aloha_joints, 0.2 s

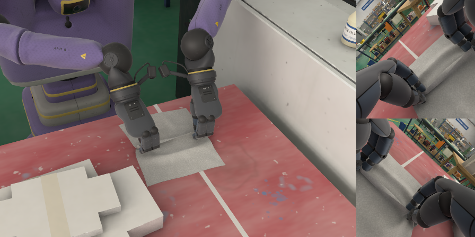R joints 90 -4 -82 52 44 -67 61, 693 40 828, 1 3 -100, 100 3 1, 0, tips 17 32 106, 26 42 107, 7 42 107. L joints 107 28 -112 75 68 -46 56, 700 171 827, 0 0 -100, -99 11 0, 0, tips 17 -30 107, 26 -42 107, 7 -42 107. Torso joints 225. Camera 1275 -193 1451, -67 36 -65, 44 90 4
[1.863, 0.480, -1.954, 1.313, 1.192, -0.808, 0.973, 0.00, 0.017, -0.030, 0.107, 0.026, -0.042, 0.107, 0.007, -0.042, 0.107, 1.568, -0.062, -1.435, 0.912, 0.773, -1.162, 1.056, 0.00, 0.017, 0.032, 0.106, 0.026, 0.042, 0.107, 0.007, 0.042, 0.107, 0.225]

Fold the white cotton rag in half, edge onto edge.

[1.893, 0.515, -1.946, 1.368, 1.166, -0.810, 1.004, 0.00, 0.022, -0.067, 0.087, 0.026, -0.019, 0.091, 0.007, -0.028, 0.099, 1.610, -0.026, -1.460, 0.978, 0.801, -1.170, 1.095, 0.00, 0.022, 0.065, 0.088, 0.026, 0.021, 0.092, 0.007, 0.029, 0.100, 0.226]
